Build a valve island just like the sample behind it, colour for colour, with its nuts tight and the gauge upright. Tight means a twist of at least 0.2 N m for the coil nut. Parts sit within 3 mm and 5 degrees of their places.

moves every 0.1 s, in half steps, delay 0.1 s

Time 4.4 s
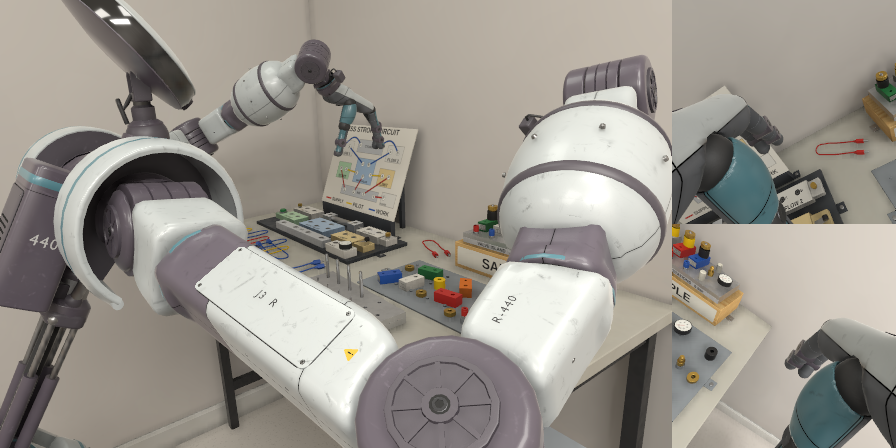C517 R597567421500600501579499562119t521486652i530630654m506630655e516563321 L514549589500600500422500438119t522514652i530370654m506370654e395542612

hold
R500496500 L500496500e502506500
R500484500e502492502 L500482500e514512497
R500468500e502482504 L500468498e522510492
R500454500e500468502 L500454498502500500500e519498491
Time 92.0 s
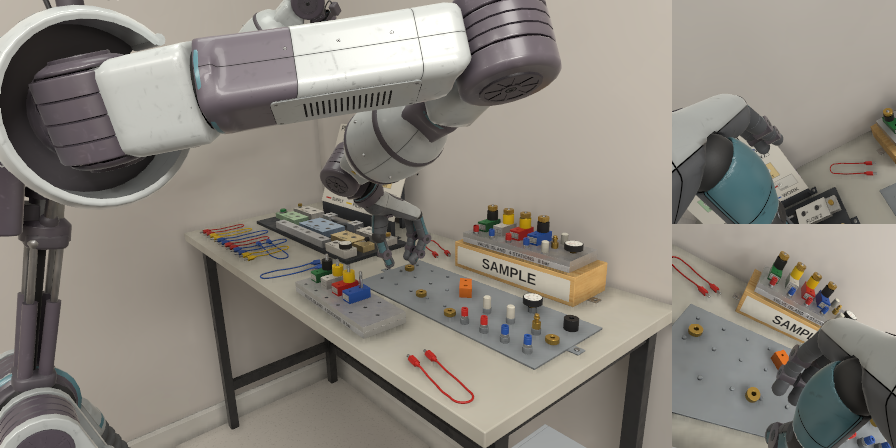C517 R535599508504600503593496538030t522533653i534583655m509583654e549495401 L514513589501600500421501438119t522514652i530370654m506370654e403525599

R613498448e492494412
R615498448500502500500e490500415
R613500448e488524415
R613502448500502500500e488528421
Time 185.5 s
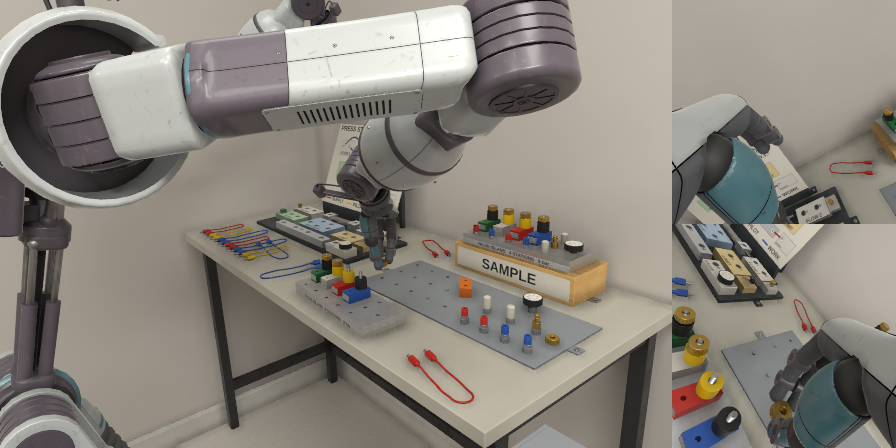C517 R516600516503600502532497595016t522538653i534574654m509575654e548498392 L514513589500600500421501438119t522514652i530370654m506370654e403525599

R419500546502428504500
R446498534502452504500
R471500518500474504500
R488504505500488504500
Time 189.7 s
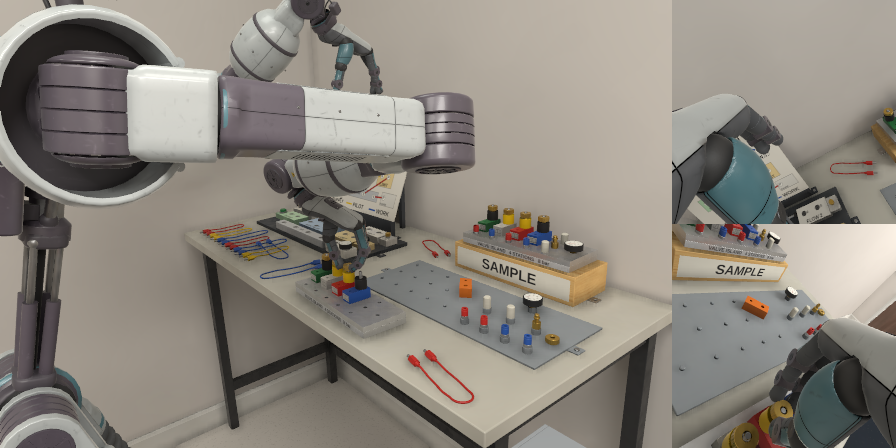C517 R500605525504600499586496450016t520539653i534574654m508575655e538525451 L514513589500600500421501438119t522514652i530370654m506370654e403525599

R502500500496614500500e478416558
R502498500498616500500e485424537
R502498500498616502500e502472502
R504498500498614502500
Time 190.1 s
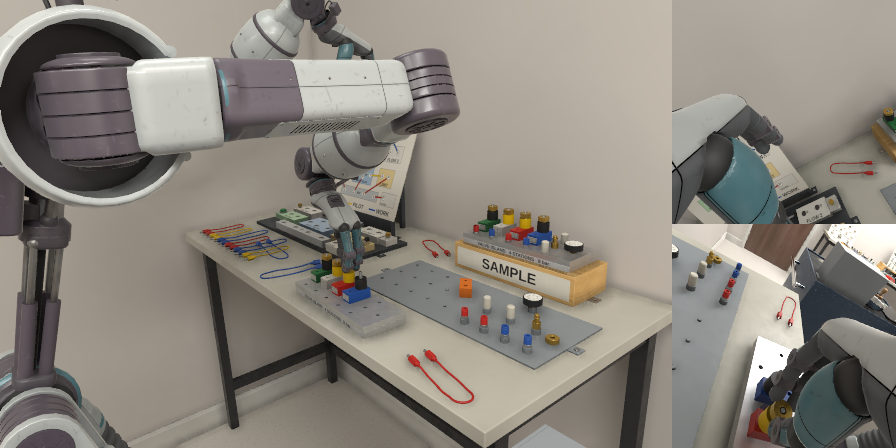C517 R500605525502600495511495401016t521538653i534574654m509575654e534509462 L514513589500600500421501438119t522514652i530370654m506370654e403525599

R504500500500614504500
R504498498500614504500e533526425
R504498498500614502500e535528407
R502500498500614502500
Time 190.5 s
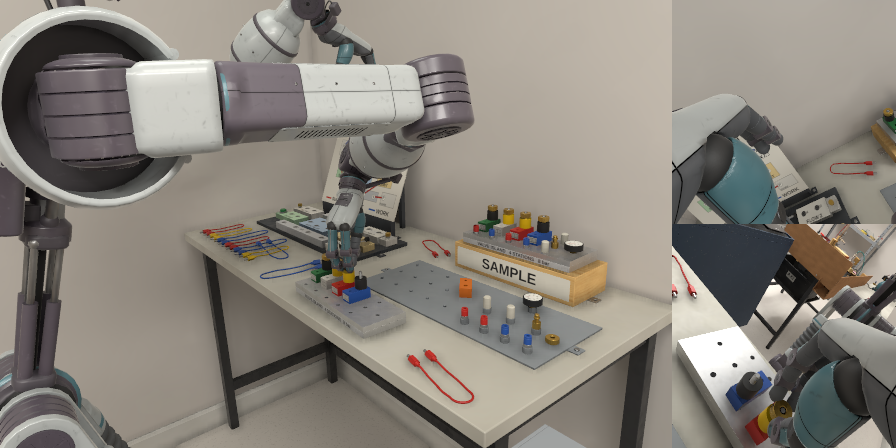C517 R500605525498600495442495419016t521538653i534574654m509575654e539513453 L514513589501600500421501438119t522514652i530370654m506370654e403525599

R502500496502614502500
R502500496504614502500
R502500496504614502500
R500498496504610504500
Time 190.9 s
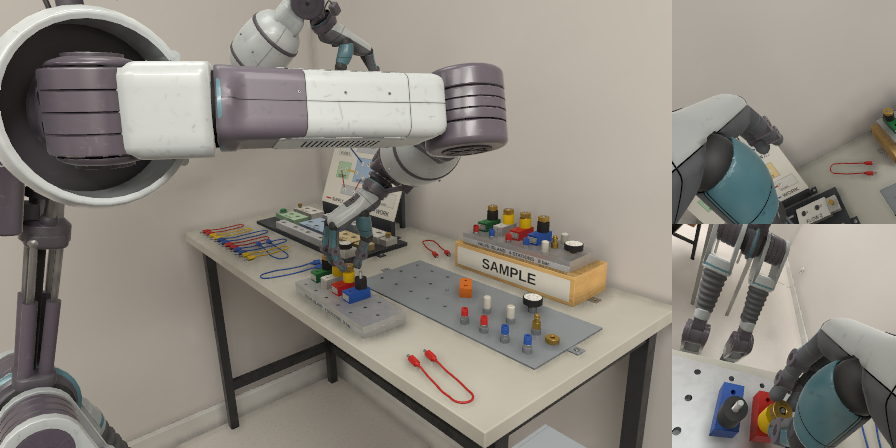C517 R500605525496600498401496488016t521538653i534574654m509575654e546517430 L514513589501600500421501438119t522514652i530370654m506370654e403525599

R500498496504600502500
R500500496504590502500
R498500496504578502500e504444444
R498500498504562500500
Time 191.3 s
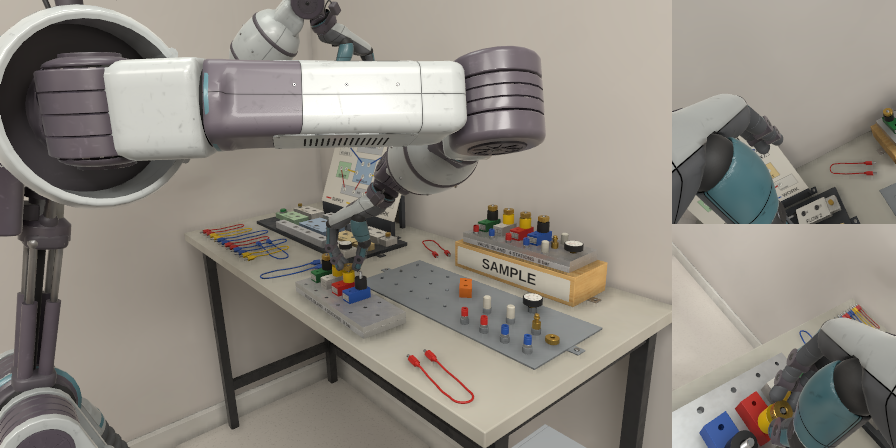C517 R500605524495600502424495564016t520538653i534574654m509575654e549509407 L514513589501600500421501438119t522514652i530370654m506370654e403525599

R498500498504552500500
R496498498504534500500
hold
R498498498502502500500t503508498
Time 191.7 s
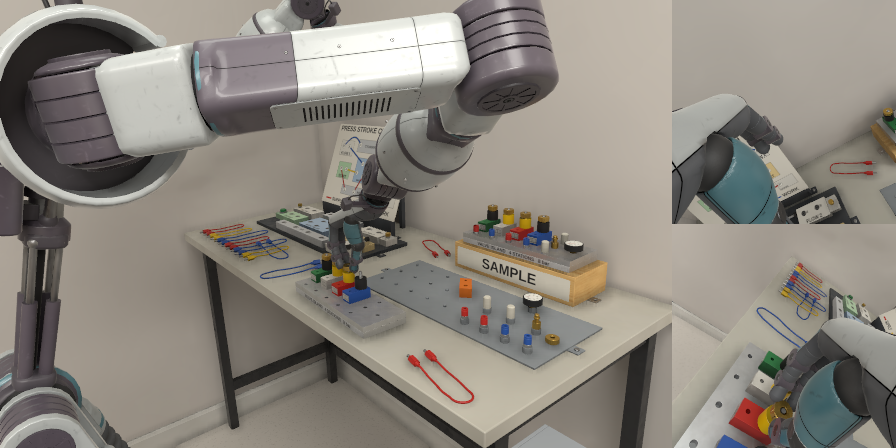C517 R500605524497600505447494585016t520538653i534574654m509575655e549498407 L514513589501600500421501438119t522514652i530370654m506370654e403525599

hold
Rm499495498
R498500500t501503500i499499500m500498499
R498500500500498500500t499500500i500501500m501500500
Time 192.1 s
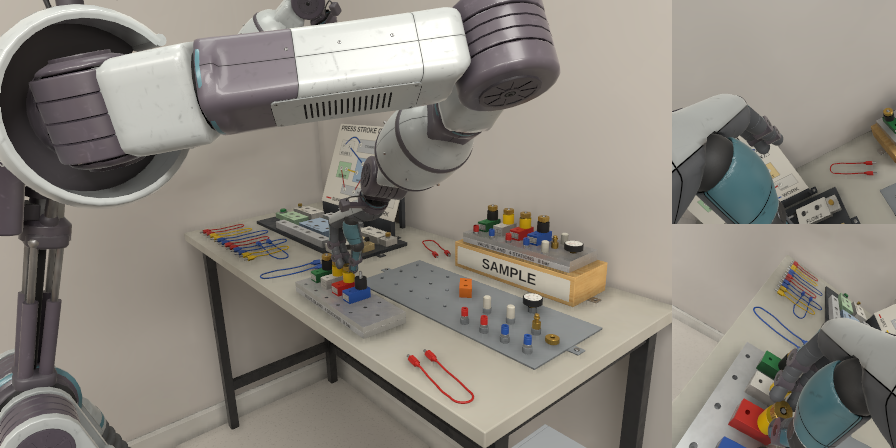C517 R500605524497600505448494585016t521538653i534574654m509575655e549497407 L514513589500600500421501438119t522514652i530370654m506370654e403525599

R500500500500484500500t499499500m500501500e503542488
R502502500500464500500m500501500
R504502500500446500500t500500499i500501500m500501500
R504498504500432502500t500498500i500503500m500502500
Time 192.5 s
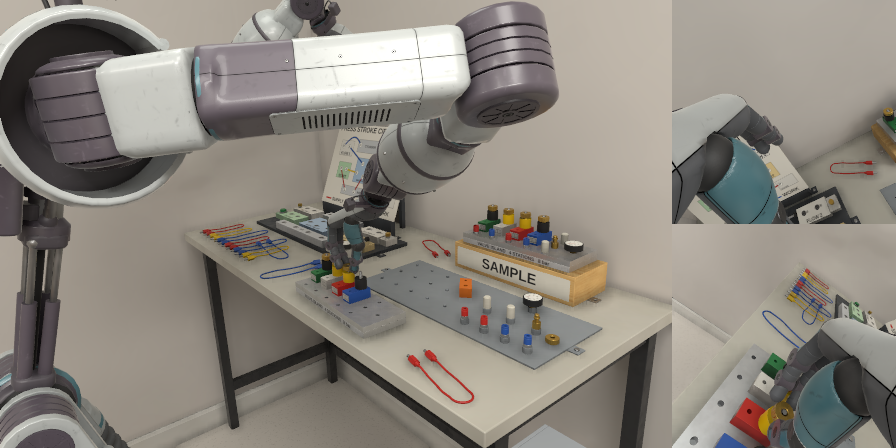C517 R499606524496600505438494578019t520536653i534575654m509577655e549505405 L513513589500600500421501438119t522514652i530370654m506370654e403525599

R500500504500424502500i500503500m500503500
R500502504498414500500t500499500
R500500504498398500500i500503500m500503499
R498500504498388500500t501500500i500503500
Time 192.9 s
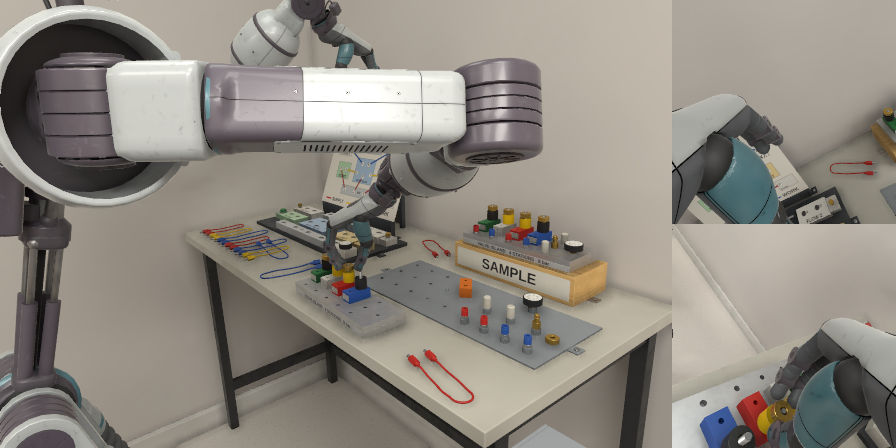C517 R500605524494600503406493534024t520535653i534578654m510580655e548517414 L514513589500600500421501438119t522514652i530370654m506370654e403525599

R498500506496386498500m500501500
R498500506496386496500e466488635
R498500504496386496500
R498502502496386496500
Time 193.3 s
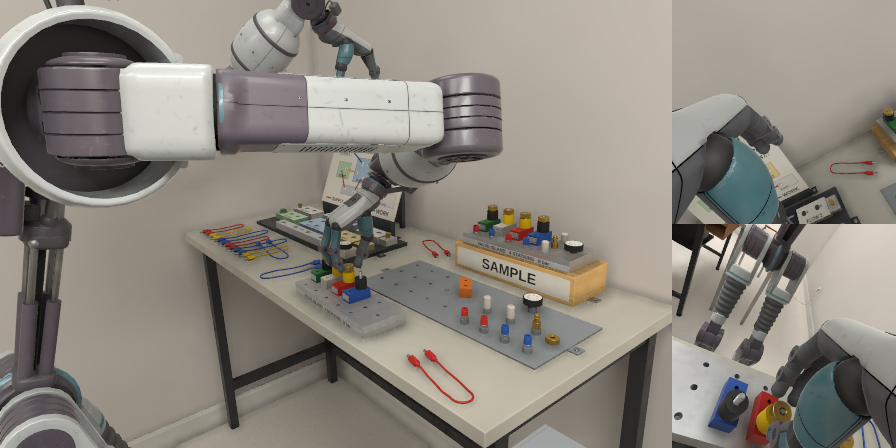C517 R500605525493600499412493454026t521535653i534581654m510582654e543519439 L514513589500600500421501438119t522514652i530370654m506370654e403525599

R498502502498386496500
R498500502498386496500
R498500502498386494500
R498500500500386494500
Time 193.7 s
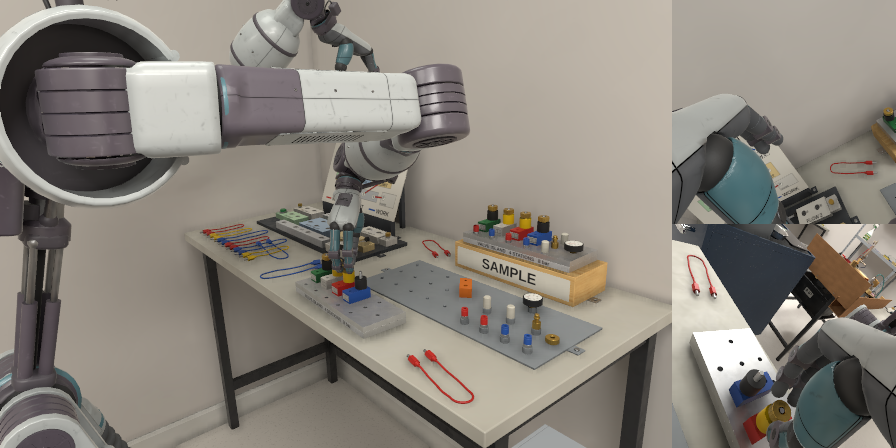C517 R500605525496600494475493403026t521535653i534581654m510582655e536516457 L514513589500600500421501438119t522514652i530370654m506370654e403525599

R498498500500386496500
R500498498500386496500
R500498498502386496500
R500500498502386498500
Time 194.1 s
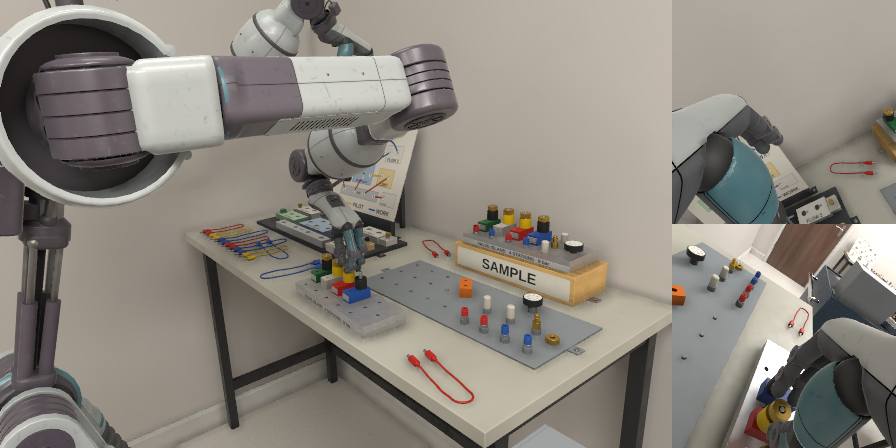C517 R500606525503600494563493423026t521535653i534581654m510582655e533505464 L514513589500600500421501438119t522514652i530370654m506370654e403525599

R500500498502386498500
R500498498502386498500e513428463
R500496498504386500500
R500496498504386500500
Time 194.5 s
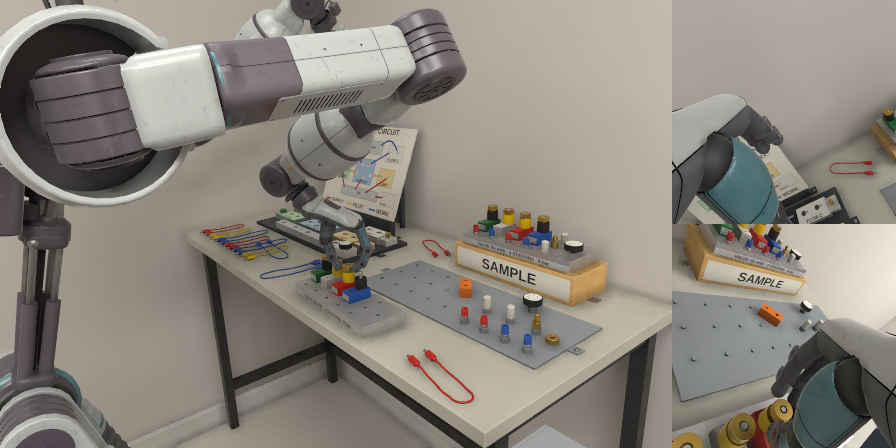C517 R500606525507600498600493494026t521535653i534581654m510582655e536491456 L514513589501600500421501438119t522514652i530370654m506370654e403525599

R500500496502386500500e528438414
R502498498502386502500
R502498498502388504500e524448392
R502498496502392504500e528476380
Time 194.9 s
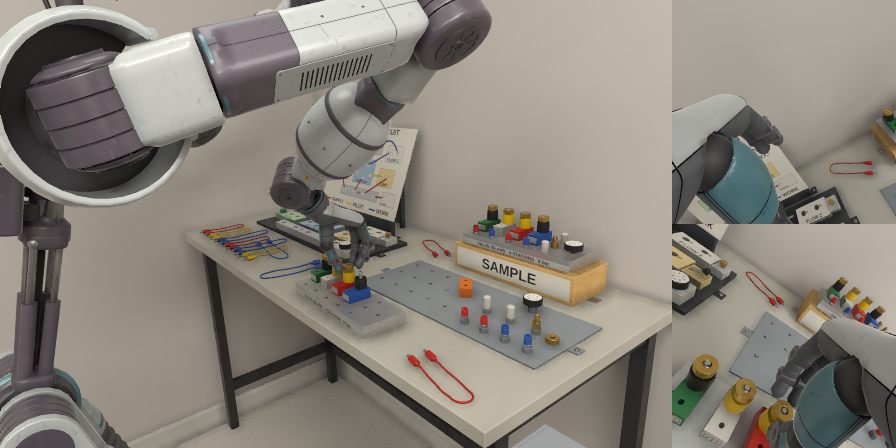C517 R500606525506600503578493562026t521535653i534581654m510582655e540482443 L514513589501600500421501438119t522514652i530370654m506370654e403525599

R500498494502398504500e533514369
R502500494502404504500e530530382
R506500498502414504500e515514425
R504498502502434506500e502492470
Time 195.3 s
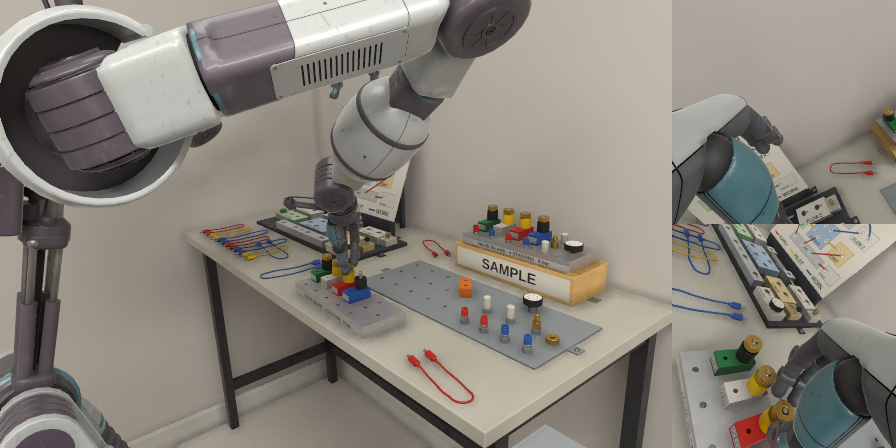C517 R499606524502600505507495600026t521535653i534581654m510582655e546481418 L514513588501600500421501438119t522514652i530370654m506370654e403525599

R500496504502464506500
R498498502502488504500
hold
hold
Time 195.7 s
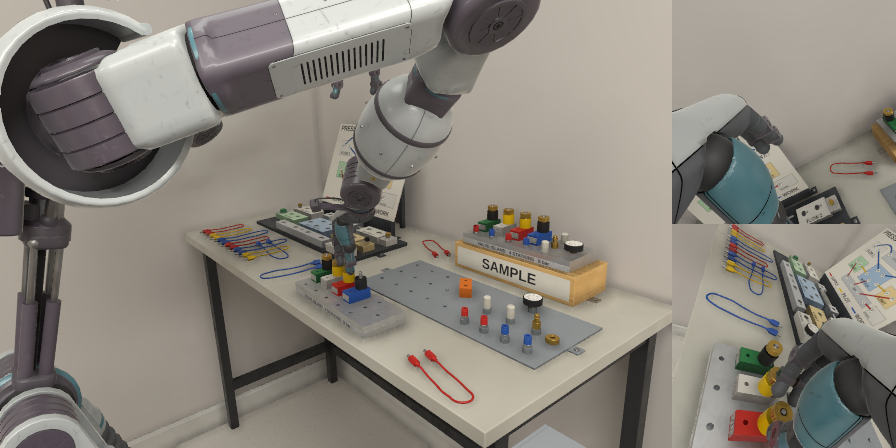C517 R500606525499600507484493599026t521535653i534581654m510582655e545480417 L514513589500600500421501438119t522514652i530370654m506370654e403525599

hold
Rm500499500
R500502500500504500500t500503500i500497500m500495500e505518488
R498502500500520500500t500504500i500496500e515556463
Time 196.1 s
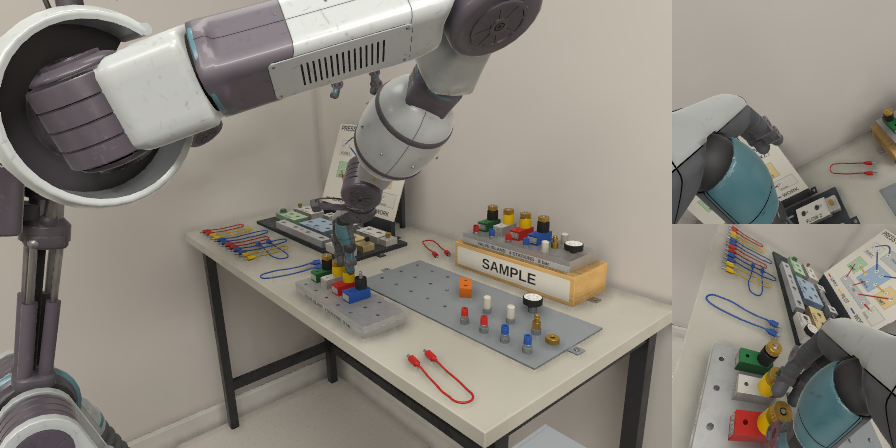C517 R500605525499600507485493599026t521535653i534581654m510581655e545480417 L514513589500600500421501438119t522514652i530370654m506370654e403525599

R496502498500540500500i500496500m500494500e520594446
R500500498500562500500t501499500i500496500
R500498500500578500500t501503499i499500500m499499499
R496500500500588498500t501506499i499499500m499497498e502584530
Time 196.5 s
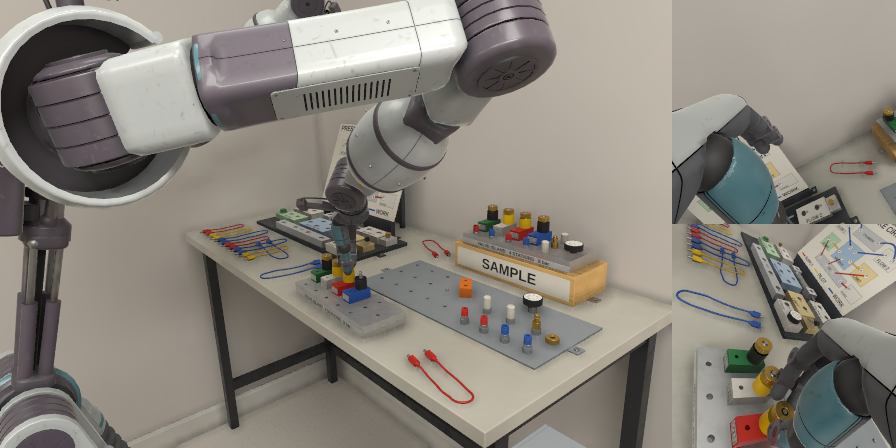C517 R500605525500600506512494599020t521536653i534576654m510577655e549495409 L514513589501600500421501438119t522514652i530370654m506370654e403525599

R494500502500592496500t501509498i499498499m499496498e495560571
R496500504502596496500e489540601
R498500504500604496500t501508498i500496499m500494498
R498500504500612496500
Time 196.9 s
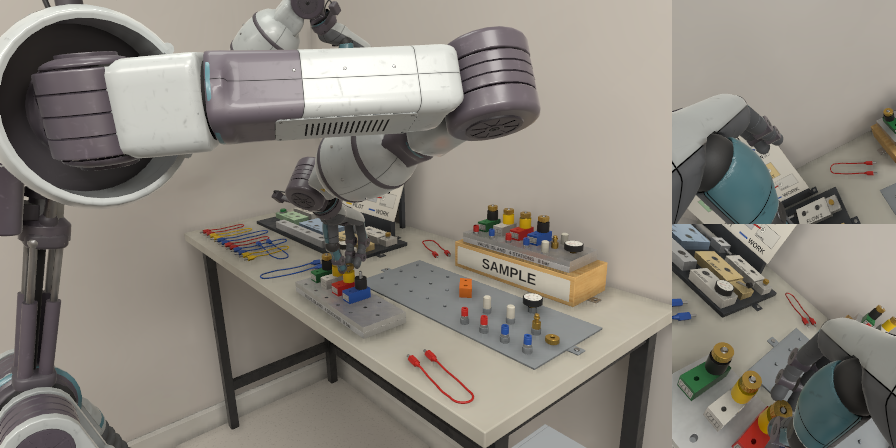C517 R500605524503600505570494571016t522539652i533576654m509576654e548509420 L514513589501600500421501438119t522514652i530370654m506370654e403525599

R498500504498612496500e464568619
R498502504498610496500i499497499e460534617
R498502504496612498500e457472625
R498500504496614498500e453422626
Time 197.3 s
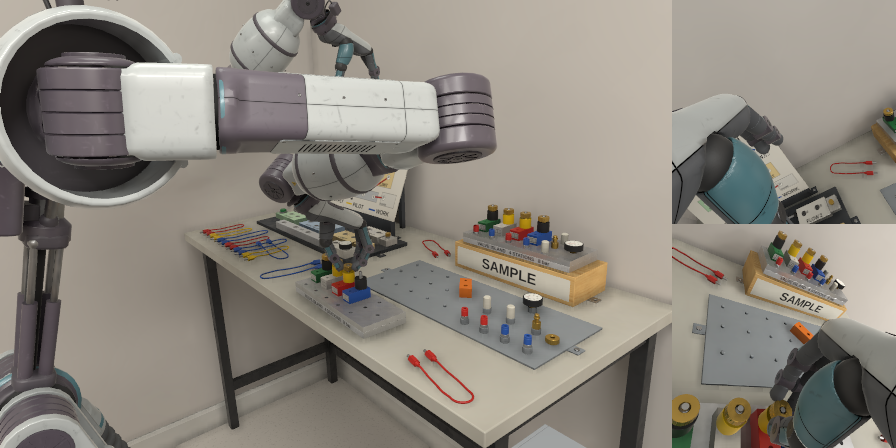C517 R500606525505600501600495498016t522539653i534575654m509575654e542520443 L514513589500600500421501438119t522514652i530370654m506370654e403525599

R500500504496614498500e450402614
R502498504496616498500e461444575
R502498502496616498500e480502533
R504500502498616500500e493508513
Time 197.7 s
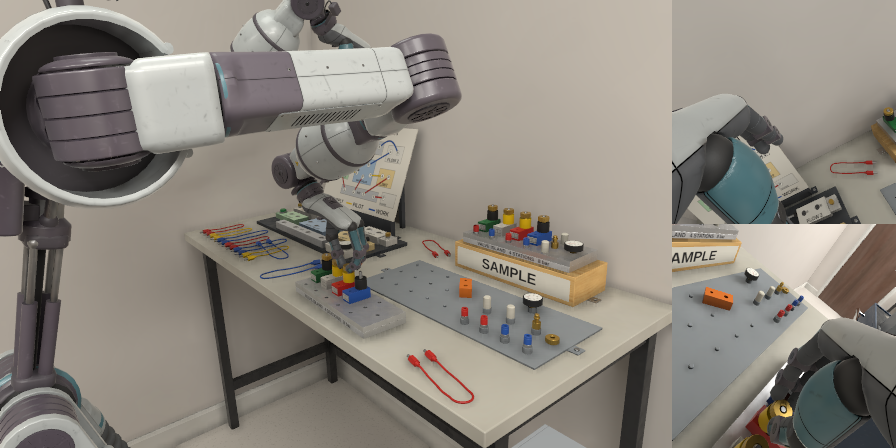C517 R500606525504600496566494425016t522540652i533576654m509575654e533506463 L513513589500600500421500438119t522514652i530370654m506370654e403525599

R504500500498616500500e504510494
R504498500498614502500
R504498500500614502500
R504500498500614502500e533526431
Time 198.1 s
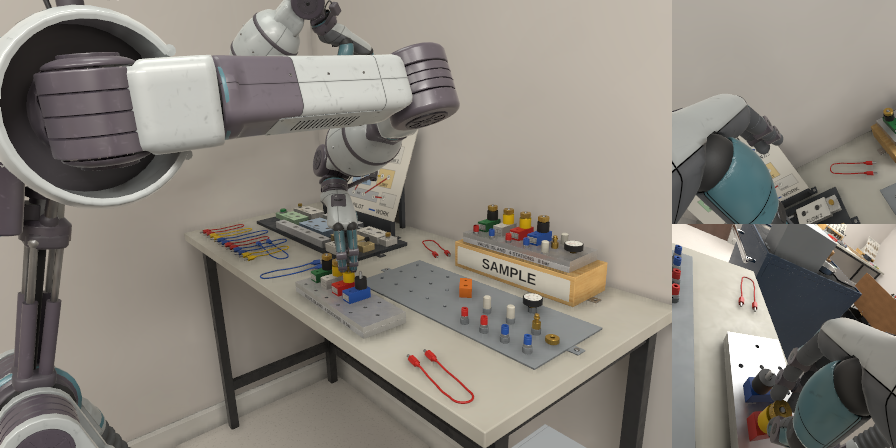C517 R500606525500600493488493401016t522539653i533576654m509574654e534510462 L514513589501600500421501438119t522514652i530370654m506370654e403525599

R504498498500616502500
R502498498500616502500e540532393
R502500496502616502500
R502500496502614502500
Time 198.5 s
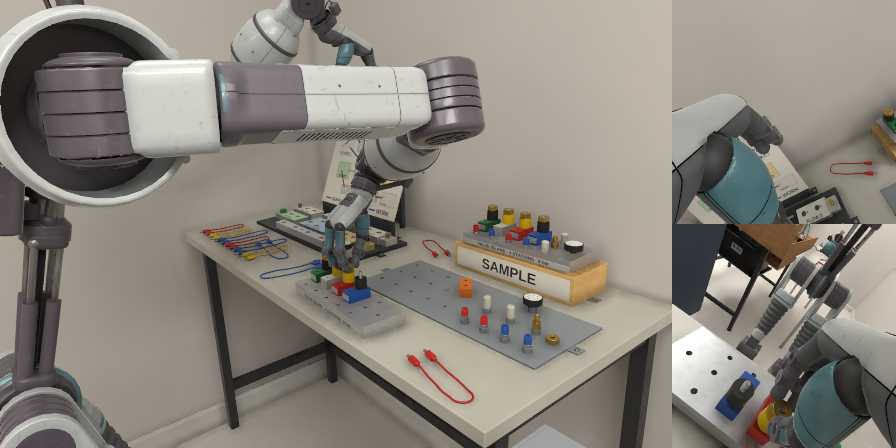C517 R500606525495600495418493443016t522539653i533576654m509574654e541516445 L514513589501600500421501438119t522514652i530370654m506370654e403525599

R502498496502614502500
R500500496504614502500
R500500496504606502500t500509498m500497499e518474382
R498498496504594502500
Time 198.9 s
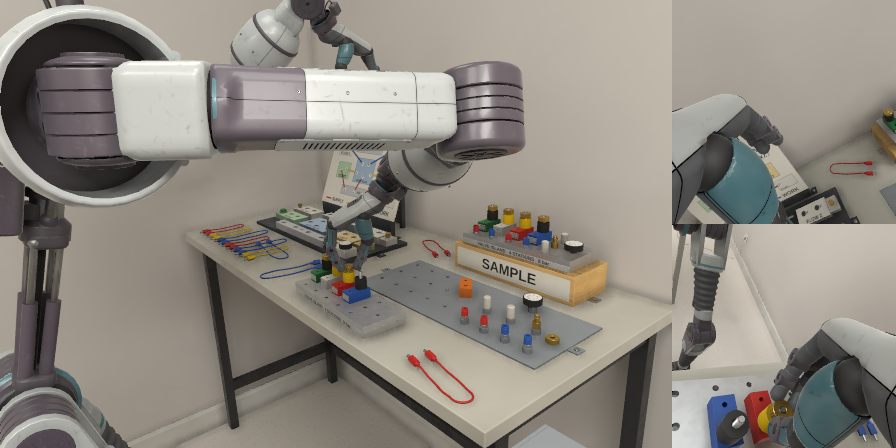C517 R500606525494600500403494523016t522539653i533576654m509574654e548516420 L514513589501600500421501438119t522514652i530370654m506370654e403525599

R498500496504582500500
R498500498504568500500
R496500500504554500500
R496500500504540502500
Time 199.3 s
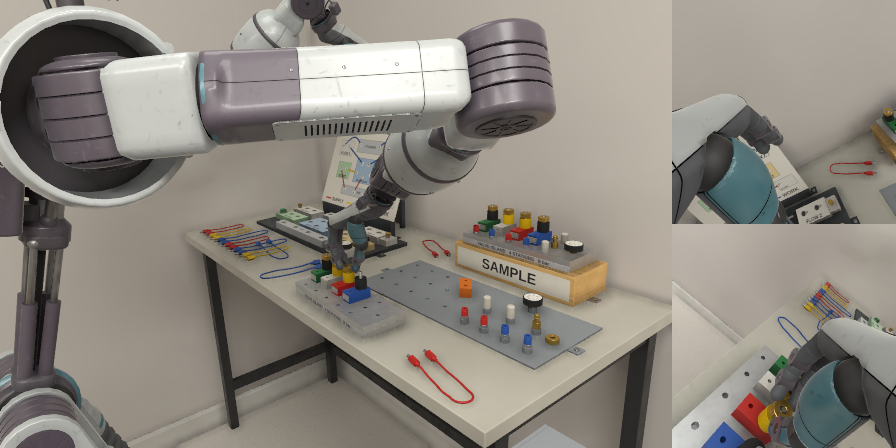C517 R500606524496600504437494577016t521539653i533576654m509575654e549501407 L514513589501600500421501438119t522514652i530370654m506370654e403525599

R498498500
R498498500502506500500
R498500500
hold
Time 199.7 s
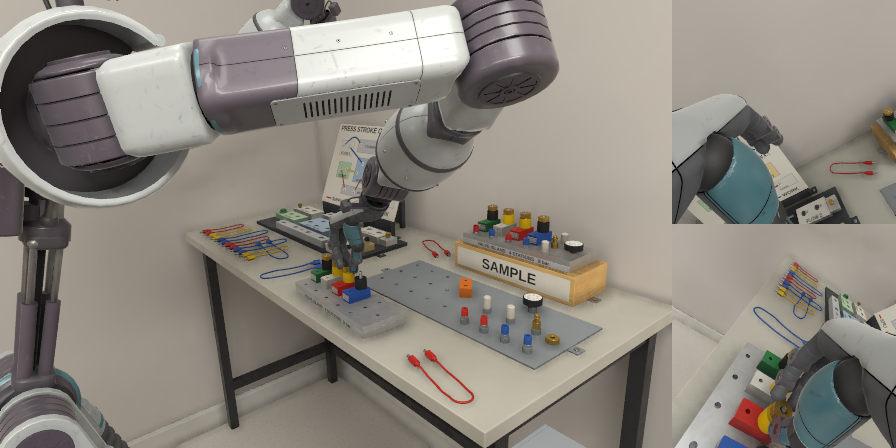C517 R500606524496600506448493585016t521539653i533575654m509575655e549496408 L514513589500600500421501438119t522514652i530370654m506370654e403525599

hold
R498500500500498500500t501505499i500499500m500497499
R498500502500494500500t500501500i500499500m500499500
R498500502500478500500t500499500i500501500m500501500
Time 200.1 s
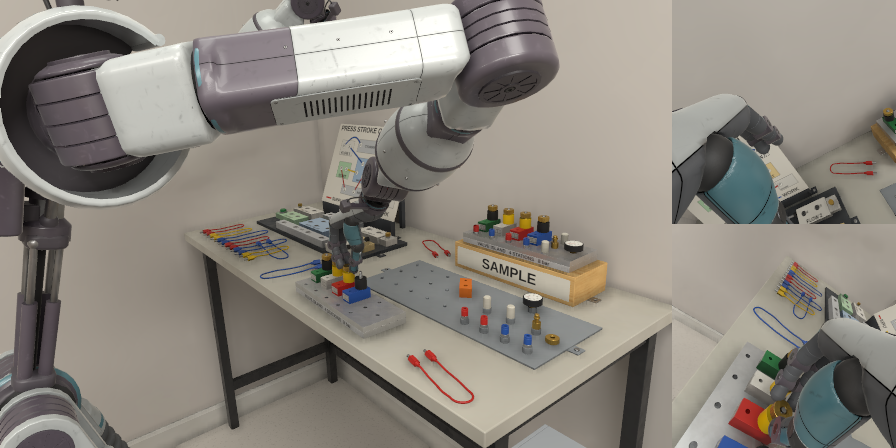C517 R500606524496600506447493584017t521538653i534576654m509575655e549497408 L514513589501600500421501438119t522514652i530370654m506370654e403525599

R500502500500462500500
R502502500500444500500t500500499i500502500m500502500
R502500502500428500500i500502500m500502500
R500500504500418500500t500497500i500503500m500503500
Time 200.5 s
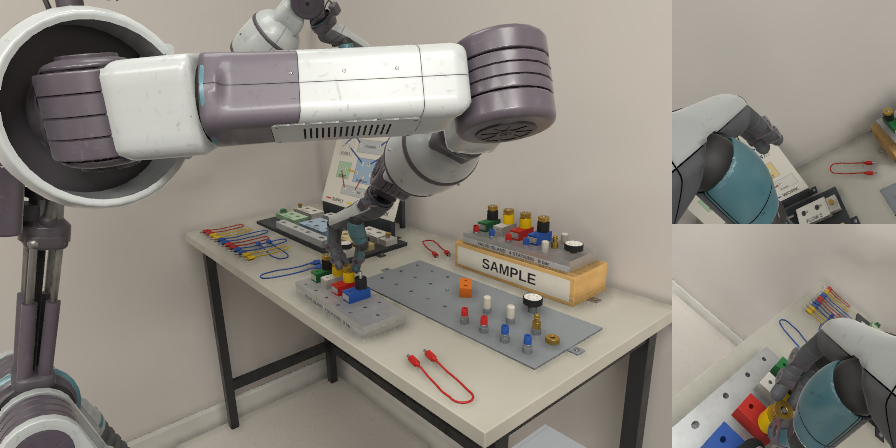C517 R500606524495600505423493564020t521537653i533577654m509577655e549508406 L514513589501600500421501438119t522514652i530370654m506370654e403525599

R500500504498406500500
R500500504498394500500m500502500
R498500506496388500500t501500500i500501500m500502499e475508630
R498500506496386498500i500501500
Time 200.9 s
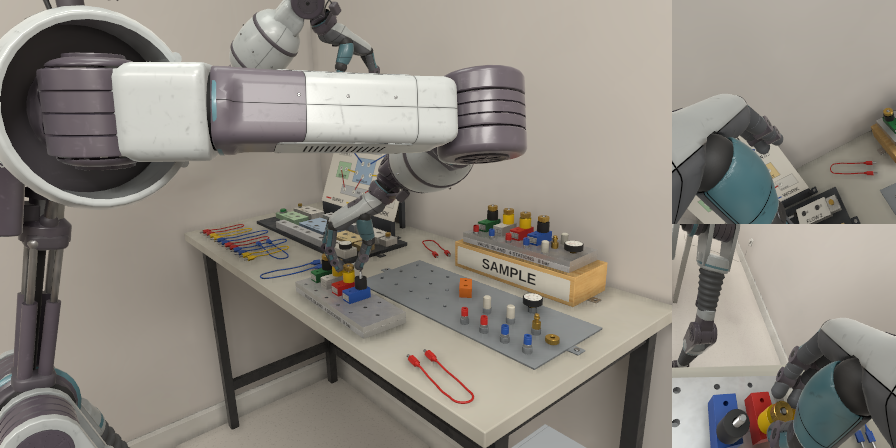C517 R500606524493600501401493488025t521535653i533580654m509580655e546518428 L514513589500600500421501438119t522514652i530370654m506370654e403525599

R498498506498386498500m500501500
R498502502496386498500i500501500
R498502502496386496500e460476609
R498500502498386494500
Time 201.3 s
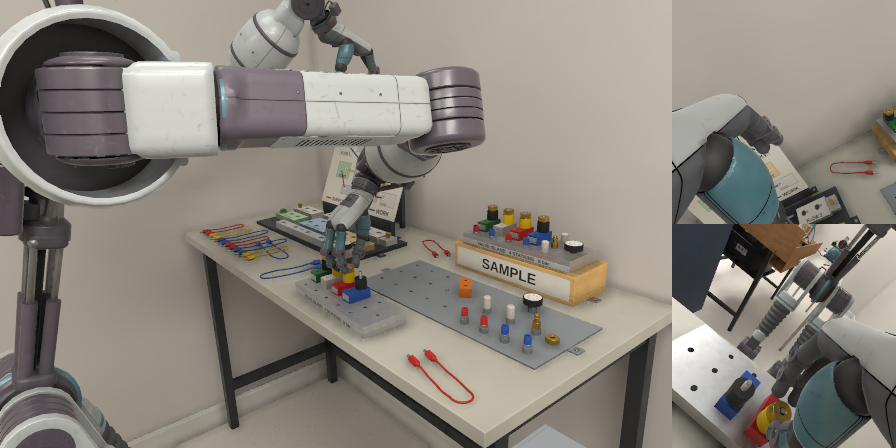C517 R500606525494600495442493419026t521535653i533581654m509581654e539516452 L514513589500600500421501438119t522514652i530370654m506370654e403525599

R496498502500384496500e460440587
R498498502500384496500e463428575
R498496500500386494500
R498500498498386496500
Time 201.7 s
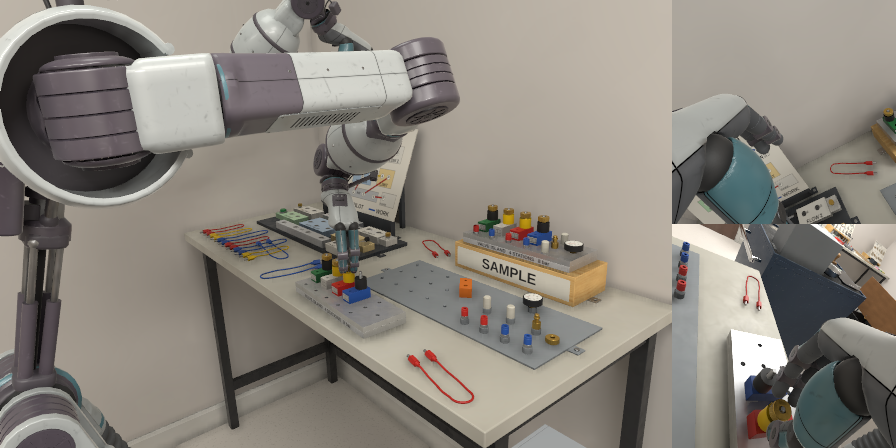C517 R499606525500600494522494403026t521535653i533581654m509581654e532505465 L514513589500600500421500438119t522514652i530370654m506370654e403525599

R500498498500386496500e485444519
R500498498500386496500e498452498
R500498498502386498500
R500500498502386498500
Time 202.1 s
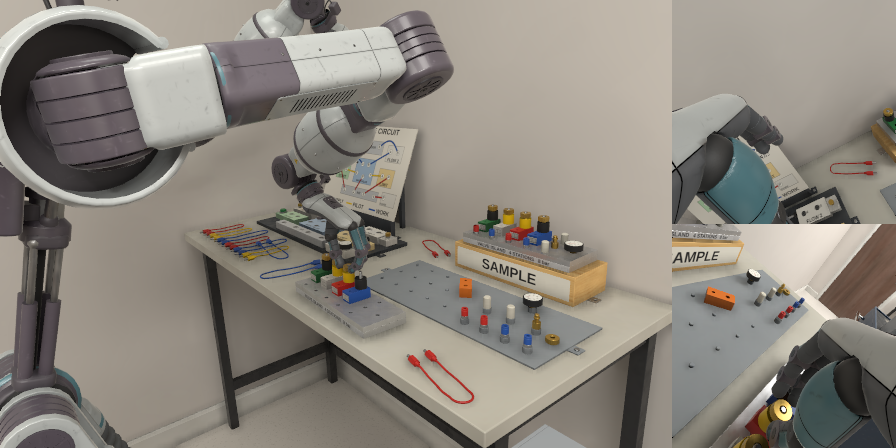C517 R499606525505600495581493442026t521535653i533581654m509581654e531497467 L514513589501600500421501438119t522514652i530370654m506370654e403525599

R500498498502384498500
R500498496502384500500
R500498496502386500500e525436424
R502498496502386502500
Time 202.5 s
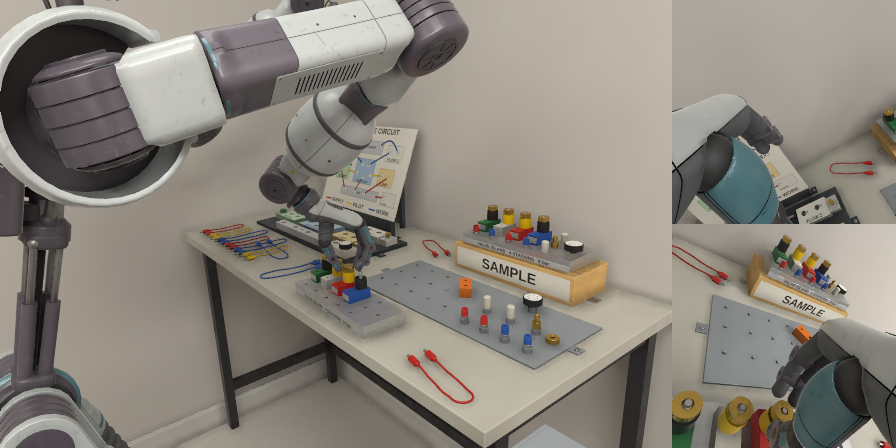C517 R500606525507600501595493531026t521535653i533581654m509581654e535483454 L514513589501600500421501438119t522514652i530370654m506370654e403525599

R502498498502386502500e527444400
R500500496502386502500
R500498496502388504500e539496369
R502498496500392504500e544530357
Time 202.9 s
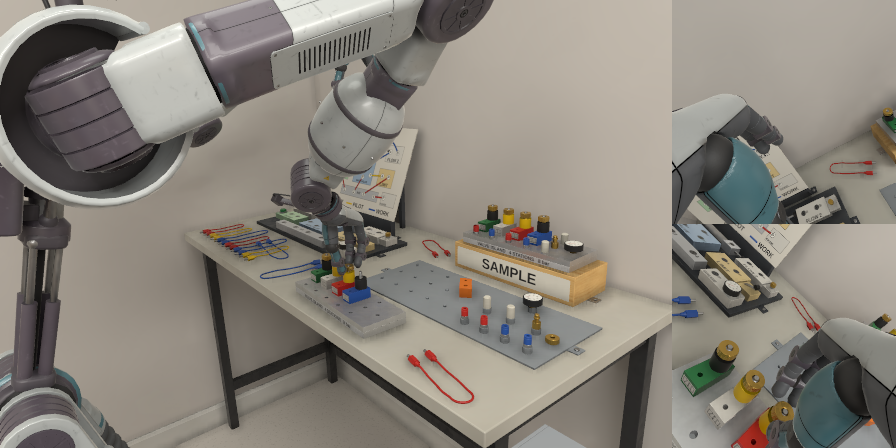C517 R499606525504600505542494591026t521535653i533581654m509581654e541474434 L513513589501600500421501438119t522514652i530370654m506370654e403525599

R506500494502406504500e532534387
R508496497504422504500e513510435
R502500500502448504500e504500474
hold
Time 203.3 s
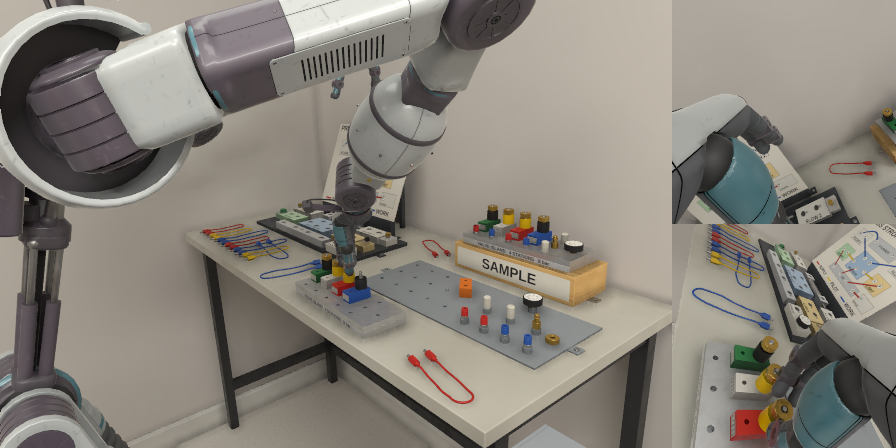C517 R500606524501600506490494599026t521535653i533581654m509581654e544478420 L514513588500600500421501438119t522514652i530370654m506370654e403525599

R500500500
R500500498500500502500
Rt500499500i500501500m500499500
Rt500503500i500497500m500496500
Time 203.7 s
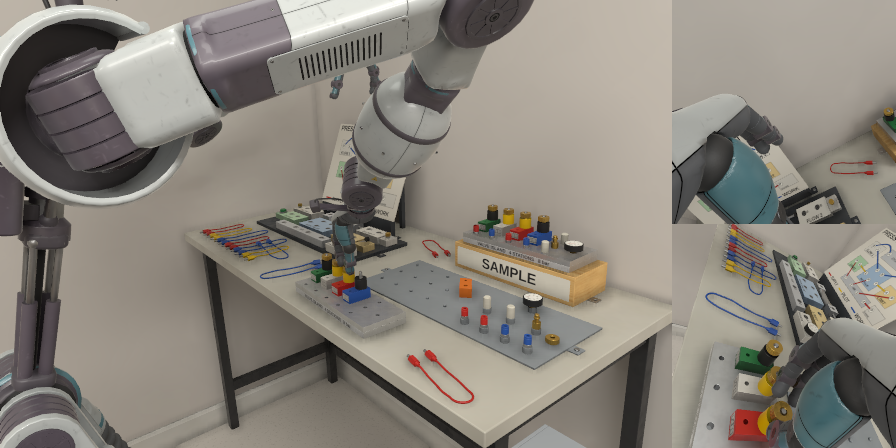C517 R500606524499600507485493599026t521535653i533581654m509581654e544477419 L514513589501600500421501438119t522514652i530370654m506370654e403525599

Rm500495500
R498500502500514500500i500496500m500495500e512536475
R496500502500534500500t500503500i500496500m500496500e523578450
R498502498500556500500t500499500i500496500
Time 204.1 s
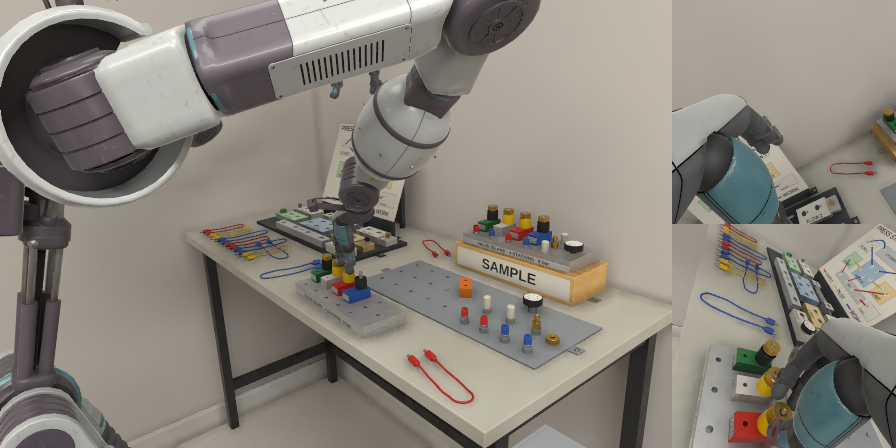C517 R499606525499600506492494599020t521537653i533578654m509576655e545480417 L514513589501600500421501438119t522514652i530370654m506370654e403525599

R500498498502574500500t500503499i500501500m500499499
R498500500502586498500t501506498i500500499m500497498e507586516
R498500502500594498500t501509498i499499499m500495498
R496500504500598498500i499496499e490558589
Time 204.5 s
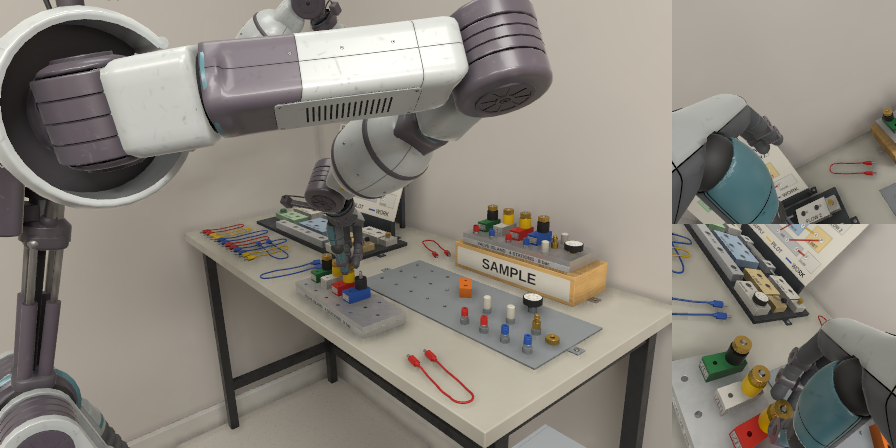C517 R500606524502600506553494584017t521539652i533577654m509576654e549503416 L514513588501600501421501438119t522514652i530370654m506370654e403525599

R496502504500600496500
R496500504500602496500t501507498e475542624
R498502504498608496500t502508498m499496498
R498502504496612496500i500497499m499495498e460542619
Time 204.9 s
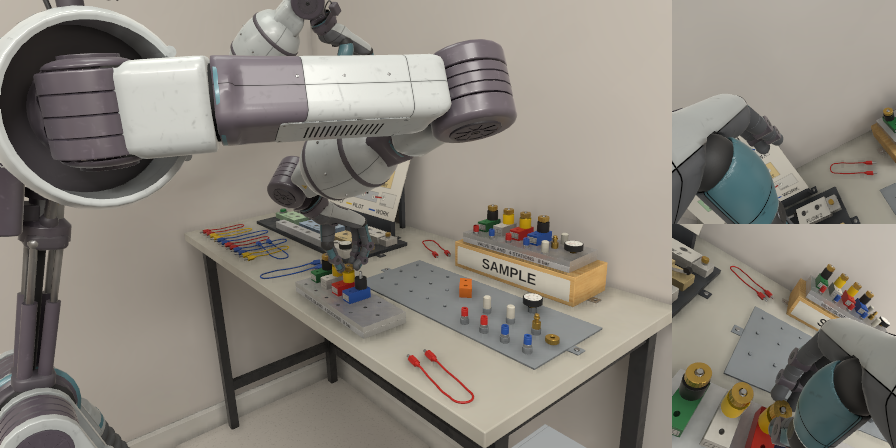C517 R500606524505600503597495525016t521539652i533576654m509575654e544513437 L514513589500600500421501438119t522514652i530370654m506370654e403525599

R498502504496614496500e453490626
R500500506496614496500e445430630
R500500504496616496500e450432608
R502498504498616498500e463466571
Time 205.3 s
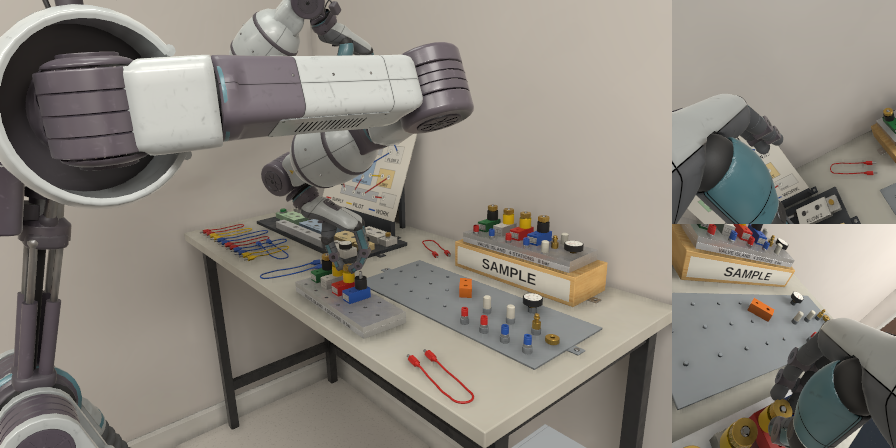C517 R499606525505600497583494445015t521540652i534576654m509574654e535506461 L513513589500600500421501438119t522514652i530370654m506370654e403525599

R504500504498616500500e482510533
R504498504498616500500
R504500502498610500500e507558483
R504500500498602500500
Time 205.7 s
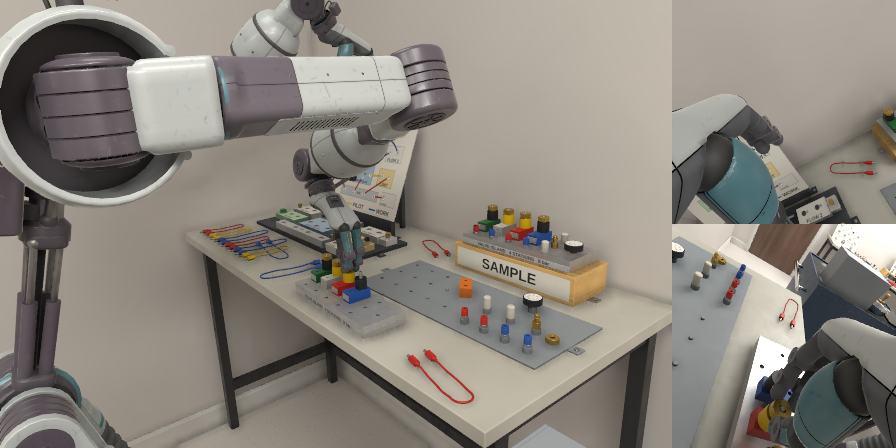C517 R500606525501600494516494401015t522540652i534576654m509574654e533512463 L514513589500600500421501438119t522514652i530370654m506370654e403525599

R504500500498600500500
R504500498500606502500
R504500498500612502500
R504498496500614502500t500508498i499496499m500498499
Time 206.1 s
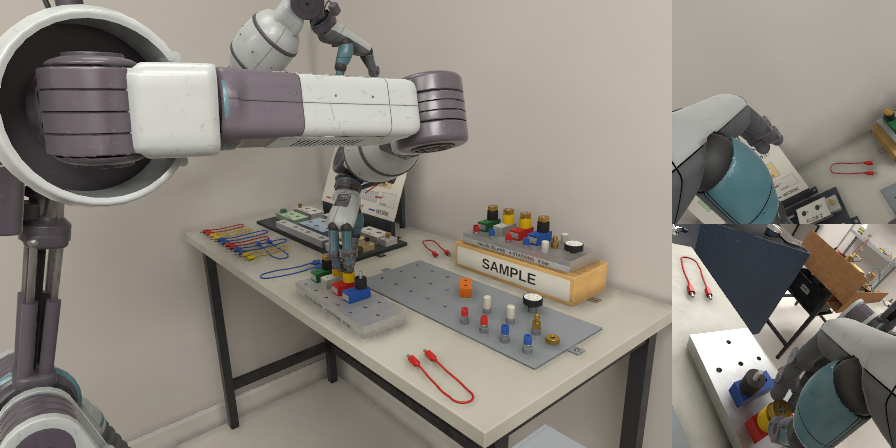C517 R500606525497600494452494412015t522539652i534576654m509574654e537519456 L514513589501600500421501438119t522514652i530370654m506370654e403525599

R504500496500616502500
R502500496502616502500
R502500496502616502500e533504371
R502500494502616502500
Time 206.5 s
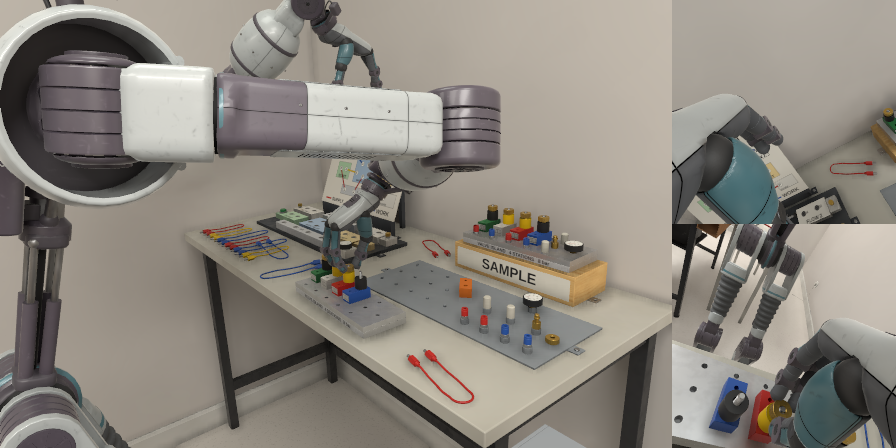C517 R500606525494600498401494487015t520539652i533575654m509574654e545523429 L514513589501600500421501438119t522514652i530370654m506370654e403525599

R500500496502612502500
R500500496504600502500
R498500496504588502500
R498500496504578502500
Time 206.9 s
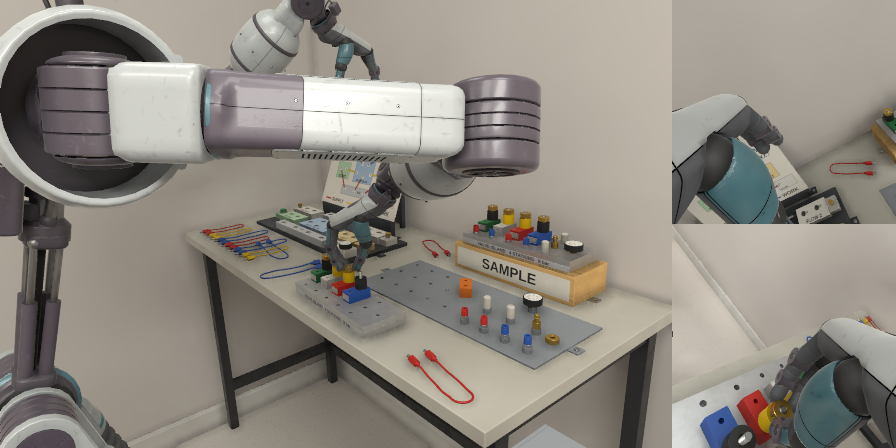C517 R500606525495600502414494551015t520540652i533575654m509575654e548521411 L514513589501600500421501438119t522514652i530370654m506370654e403525599

R498500498504564500500
R496500498504554500500e503444480
R496500498502536500500
R496500500502516502500
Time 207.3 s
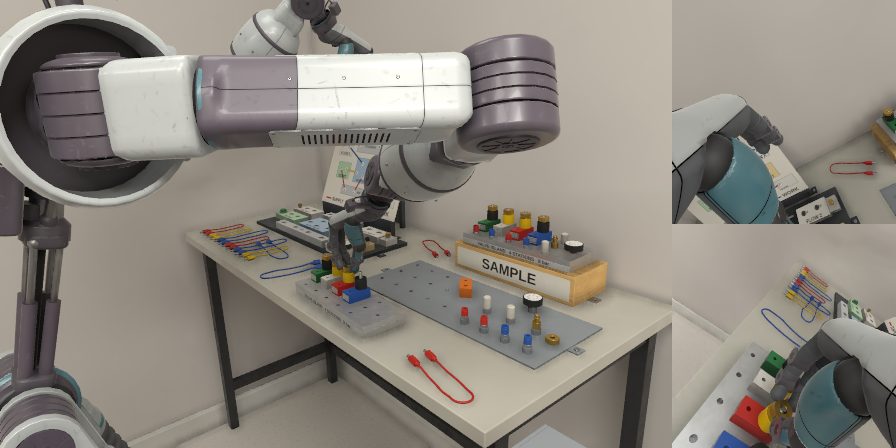C517 R500606524497600505445494583015t520540652i533576654m509575654e549511402 L514513589501600500421501438119t522514652i530370654m506370654e403525599

Rt504508498m500496499
R498500500
Rt503507498m500497499
Rt501503500i500499500m500499500
